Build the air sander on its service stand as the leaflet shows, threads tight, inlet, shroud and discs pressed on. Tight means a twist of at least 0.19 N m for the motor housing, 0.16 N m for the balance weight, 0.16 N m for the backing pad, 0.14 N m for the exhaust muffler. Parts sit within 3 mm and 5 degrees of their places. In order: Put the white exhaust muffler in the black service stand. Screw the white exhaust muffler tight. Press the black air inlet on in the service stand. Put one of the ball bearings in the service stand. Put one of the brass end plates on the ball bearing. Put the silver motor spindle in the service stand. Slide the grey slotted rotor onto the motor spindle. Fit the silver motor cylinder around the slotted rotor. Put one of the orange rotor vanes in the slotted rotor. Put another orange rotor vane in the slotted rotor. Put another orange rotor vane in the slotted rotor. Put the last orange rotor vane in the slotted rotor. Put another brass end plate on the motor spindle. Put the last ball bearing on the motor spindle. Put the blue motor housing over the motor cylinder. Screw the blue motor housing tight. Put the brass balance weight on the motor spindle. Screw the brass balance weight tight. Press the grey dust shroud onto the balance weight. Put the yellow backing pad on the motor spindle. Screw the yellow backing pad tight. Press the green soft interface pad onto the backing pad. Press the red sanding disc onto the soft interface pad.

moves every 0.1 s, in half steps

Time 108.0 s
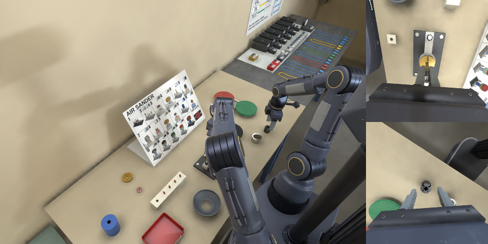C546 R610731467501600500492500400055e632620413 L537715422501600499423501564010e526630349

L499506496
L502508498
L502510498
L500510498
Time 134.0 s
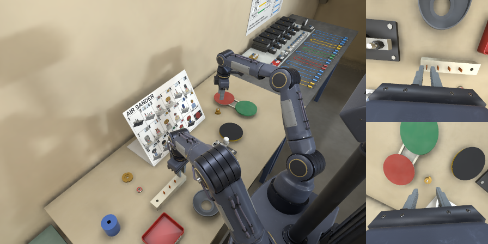C546 R549715506501600500502500400046e599643446 L495728393500600500435500424017e519625332

R502576498 L502498498
R499570496
R500554498
R499538496
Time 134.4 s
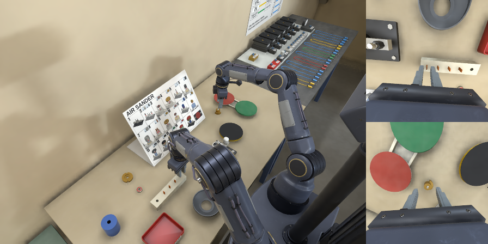C546 R548729506501600500502500400046e598646449 L496727393500600500435500424017e519625332

R499518496
hold
hold
R502498498
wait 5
R499498496
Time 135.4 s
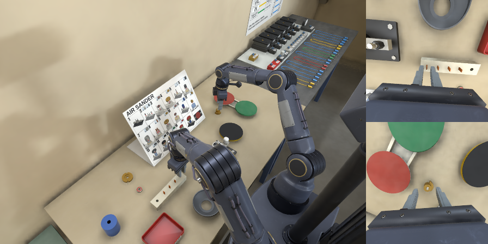C546 R548731506501600500502500400046e597647449 L496727393500600500435500424017e519625332

hold
hold
R500496498
hold
L500500498
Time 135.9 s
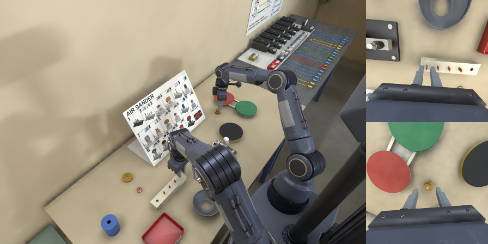C546 R548731506501600500502500400046e597647449 L496727393500600500435500424017e519625332

L500510498
L500520498
L502524498
L502518498
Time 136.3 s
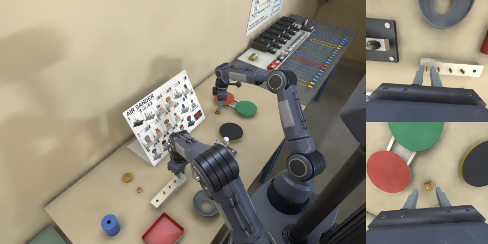C546 R548731506501600500502500400046e597647449 L495731393500600500435500424017e518626334

L502510498
hold
hold
L502500498500500500483
hold
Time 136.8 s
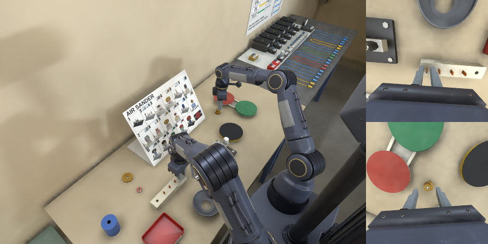C546 R548731506501600500502500400046e597647449 L496733393500600500435500424017e518626335

hold
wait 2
L500498498
hold
hold
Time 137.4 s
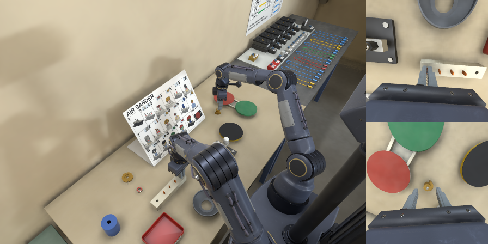C546 R548731506501600500502500400046e597647449 L496733393500600500435500424002e518626335

L500474498
L500450500
L509432504
L522426510
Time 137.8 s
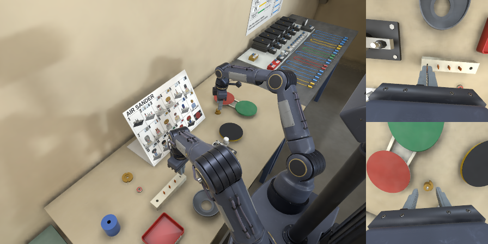C546 R548731506501600500502500400046e597647449 L496724394500600500435501424002e520624331

L548432523
L569440535
L578450541
L576454543
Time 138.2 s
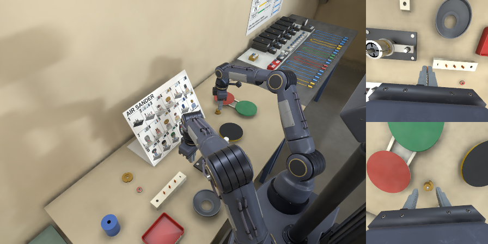C546 R548731506501600500502500400046e597647449 L507712400500600500435500424002e526621330

L578458543
L582460540
L582460540
L582460540
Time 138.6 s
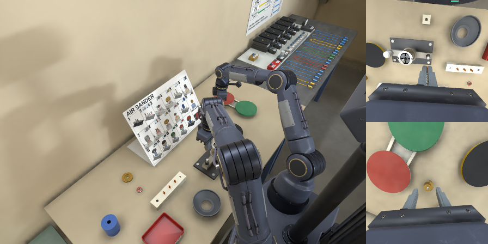C546 R548731506501600500502500400046e597647449 L526702411500600500435500424002e533621335

L576468541
L567480539
L545508528
L519532510
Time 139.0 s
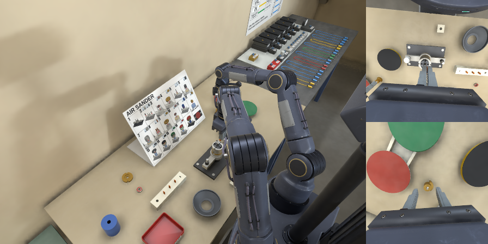C546 R548731506501600500502500400046e597647449 L540699419500600500435500424002e538622342

L504540501
L500536500
L500528498
L499520496
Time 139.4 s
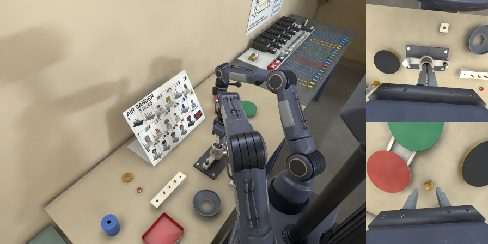C546 R548731506501600500502500400046e597647449 L540706419500600500435500424002e538624344

L499510496
hold
hold
L502498498
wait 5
L499498496
hold
hold
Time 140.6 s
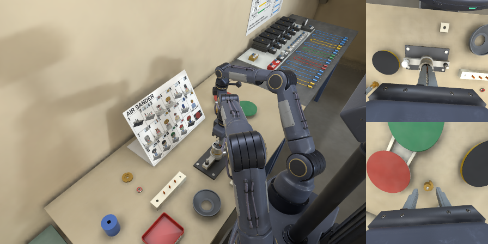C546 R548731506501600500502500400046e597647449 L540708419500600500435500424002e538624344

hold
L500500498500498500500
L502502498
L502504498500498500500
L502508498
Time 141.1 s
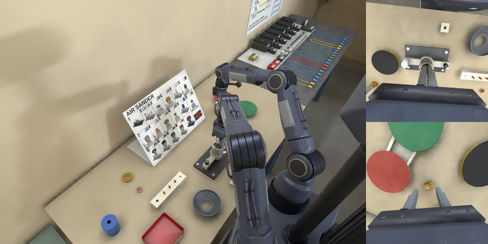C546 R548731506501600500502500400046e597647449 L540708419500600500436500423002e538624345

L502510498
L502508498
L500508498
L499508496
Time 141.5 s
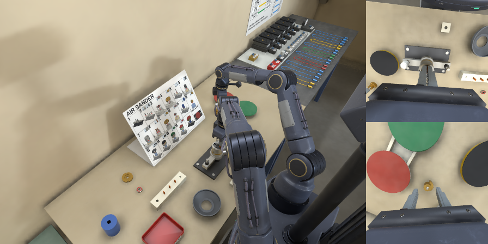C546 R548731506501600500502500400046e597647449 L541711419500600500437500423002e538624346

L500510498
L500508498
L500508498
L499508496
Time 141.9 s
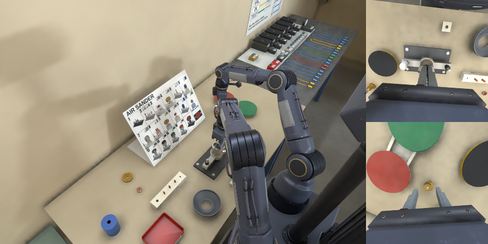C546 R548731506501600500502500400046e597647449 L540713420500600500437500423002e538625346

L501510496
L502510498
L502508498
L502508498
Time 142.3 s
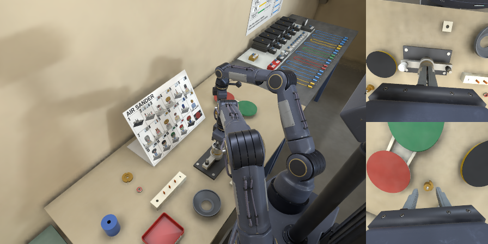C546 R548731506501600500502500400046e597647449 L541715419500600500437500423002e538625347

L502506498
hold
hold
L502500498500500500515
L502500498500500500507
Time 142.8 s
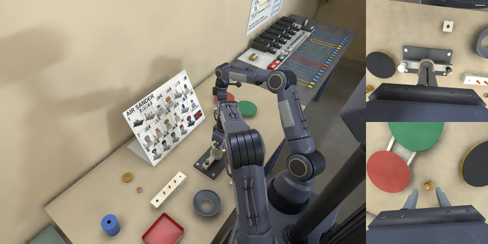C546 R548731506501600500502500400046e597647449 L541716419500600500437500423002e538625348

hold
hold
hold
hold
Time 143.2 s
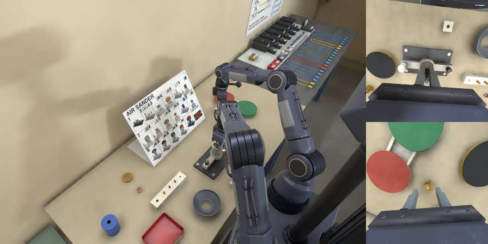C546 R548731506501600500502500400046e597647449 L541716420500600500437500423008e538626348

L499496496
L499474496
L497448496
L491428494
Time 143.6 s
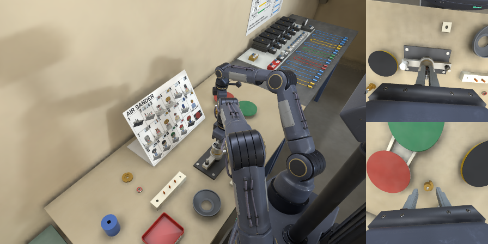C546 R548731506501600500502500400046e597647449 L541712419500600500437500423008e538624346

L479426486500500500503
L450452467
L424486450500500500504
L413504443
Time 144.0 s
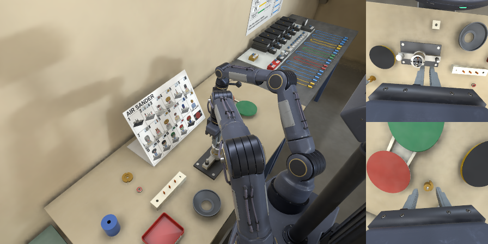C546 R548731506501600500502500400046e597647449 L530701414501600500436500423012e534621338

L411508443
L409510443500502502500
L406510442500502502503
L406514442
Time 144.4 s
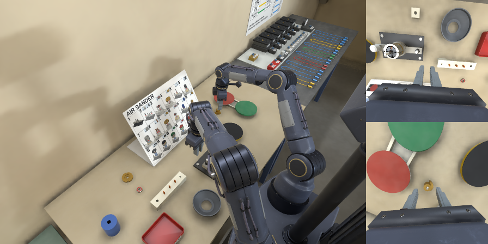C546 R548731506501600500502500400046e597647449 L511703402500600500436500423015e527620329

L408518441
L415526444
L422534447500500500500
L447552462
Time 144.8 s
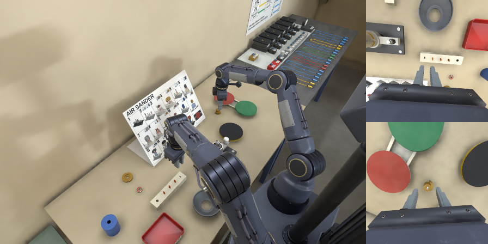C546 R548731506501600500502500400046e597647449 L491709390500600500436500423015e521621323

L474566481500500500505
L490572492
L495568497
L500550498
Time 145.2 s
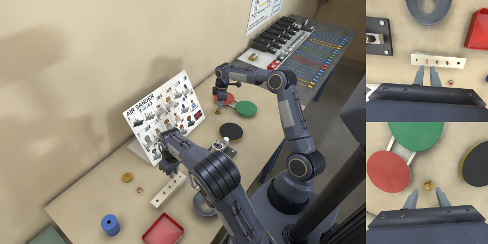C546 R548731506501600500502500400046e597647449 L488724388500600500436500423015e517624328

L500532498500500502505
L502514498500500500497
hold
hold
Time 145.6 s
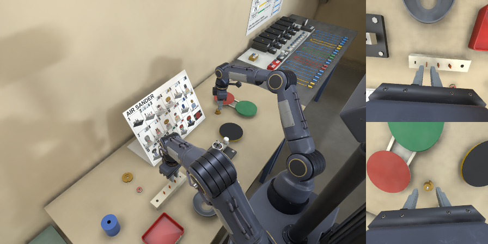C546 R548731506501600500502500400046e597647449 L488728388500600500436500423017e516625330

hold
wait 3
L500510500500502502500
L500520502500504502500
L500522502500504500500
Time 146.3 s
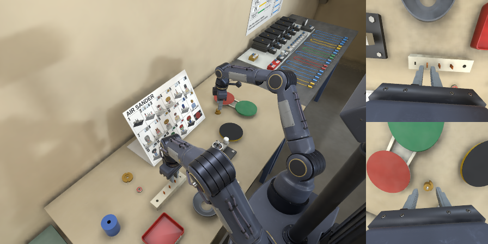C546 R548731506501600500502500400046e597647449 L488731389500600500434500425017e516626331

L502514500
L502508498
hold
hold
